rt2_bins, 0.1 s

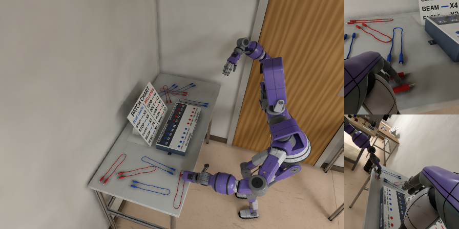R 292 -380 419, 16 21 -96, 58 77 27, 96, tips 15 -12 123, 21 106 124, 4 106 125, -13 107 122. L 585 221 17, -9 -47 -88, -98 19 0, 47, tips 15 -4 123, 15 -89 124, 6 -44 74, -10 -40 66. Base. Camera 667 1120 1466, 2 -71 -70, -100 -2 -1

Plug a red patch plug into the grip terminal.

0 128 128 128 128 128 128 0 128 128 128 128 128 128 128 128 128 128 128 128 132 127 127 128 128 128 129 128 128 128 128 128 128 128 128 128 128 128 128 128 128 128
